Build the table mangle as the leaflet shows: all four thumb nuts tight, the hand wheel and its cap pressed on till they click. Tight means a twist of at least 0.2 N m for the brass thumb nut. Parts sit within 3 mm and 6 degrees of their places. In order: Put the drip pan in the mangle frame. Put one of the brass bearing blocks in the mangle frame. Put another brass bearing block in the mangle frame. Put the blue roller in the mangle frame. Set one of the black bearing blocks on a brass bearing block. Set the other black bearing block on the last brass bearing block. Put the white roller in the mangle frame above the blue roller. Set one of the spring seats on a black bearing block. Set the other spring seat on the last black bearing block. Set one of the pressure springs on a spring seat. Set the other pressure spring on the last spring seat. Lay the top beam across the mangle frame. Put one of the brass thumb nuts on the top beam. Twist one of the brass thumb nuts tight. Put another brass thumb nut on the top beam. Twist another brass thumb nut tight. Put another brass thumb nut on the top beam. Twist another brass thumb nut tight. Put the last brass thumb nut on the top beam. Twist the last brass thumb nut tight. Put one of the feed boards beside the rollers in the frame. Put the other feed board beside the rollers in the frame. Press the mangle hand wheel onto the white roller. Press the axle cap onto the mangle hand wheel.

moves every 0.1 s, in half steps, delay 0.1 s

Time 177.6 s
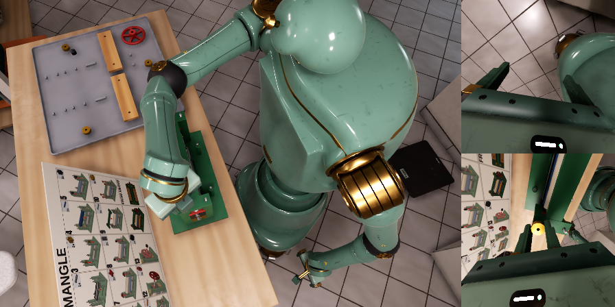C566 R474685300499600500571500570025e466655367 L581841276500600500466500594110e605718285

R500510500
R501506501
R500502500500508500500
R500502500500548500500e497494503
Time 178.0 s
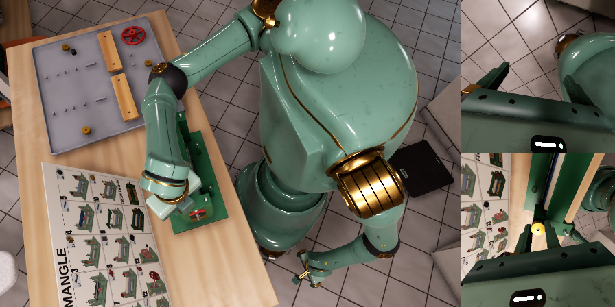C566 R474687300500600500571500570025e466656367 L581841276500600500466500594110e605718285

R500502500500592500500
R500502503500616500500
R500504503500620500500
R500504503500620500500
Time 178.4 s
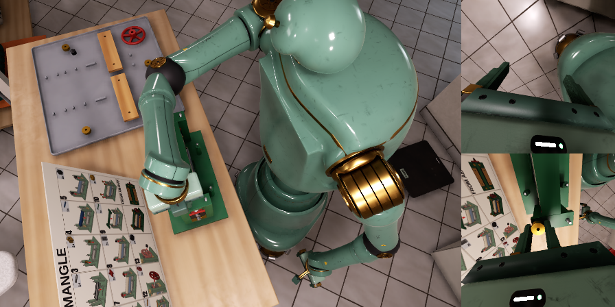C566 R474687300500600500597500523025e465652369 L581841276500600500466500594110e605718285

R500504503501620501500
R500504503503620500500
R500504503503622500500
R500504503501620501500
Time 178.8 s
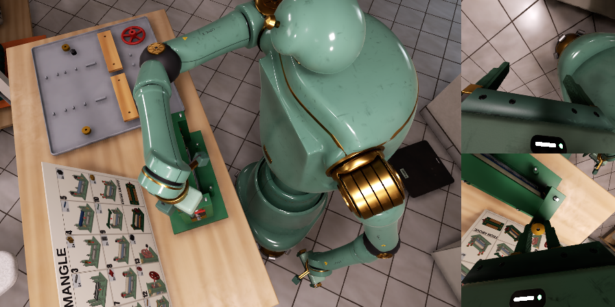C566 R474687300500600500581500442025e464642371 L581841276500600500466500594110e605718285

R500504503501620501500
R500504503501620499500
R498504504501622499500
R498504504503620500500
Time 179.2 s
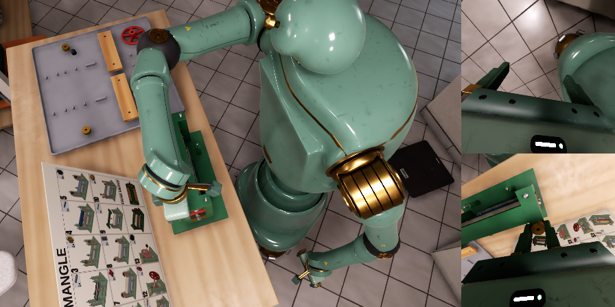C566 R474687299500600499509499400025e465633372 L581841276500600500466500594110e605718285

R498504504501620501500
R498504504501622501500
R498504504503622500500
R498504504503620500500
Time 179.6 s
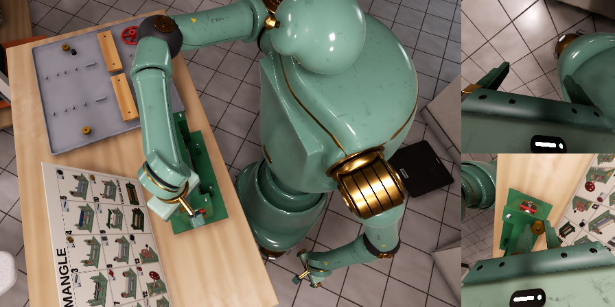C566 R474687299500600499430499429025e467625372 L581841276500600500466500594110e605718285

R498504504503620500500e516474496
R498504504503620500500e507490499
R498504504503620500500e501500499
R498504504501620501500e499504499
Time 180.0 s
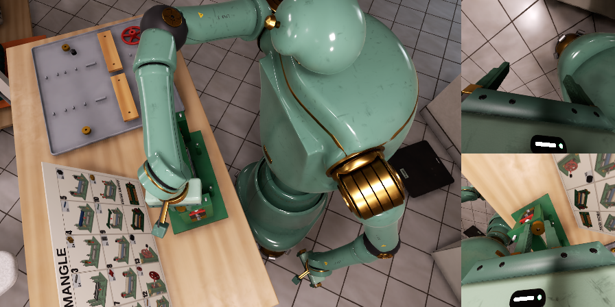C566 R474687299500600499400500507025e470619371 L581841276500600500466500594110e605718285

R498504504501620501500e497506500
R500504503500620500500e499504499
R500504503500620500500e502500496
R500504503500622500500e500500500
